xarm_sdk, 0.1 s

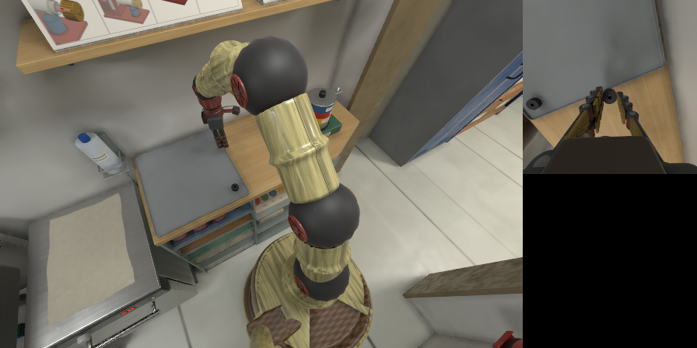R 646 34 85, 5 -5 -100, 95 -32 6, 28. Base. Camera 41 162 775, 47 -25 -85, -46 -89 0
arm.set_servo_cartesian([646.4, 33.7, 84.6, 176.6, 1.7, 71.4])
arm.set_gripper_position(178)
base.move(0.0, 0.0, 0.0)

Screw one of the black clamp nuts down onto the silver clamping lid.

arm.set_servo_cartesian([629.4, -8.5, 117.3, 176.6, 1.7, 74.4])
arm.set_gripper_position(2)
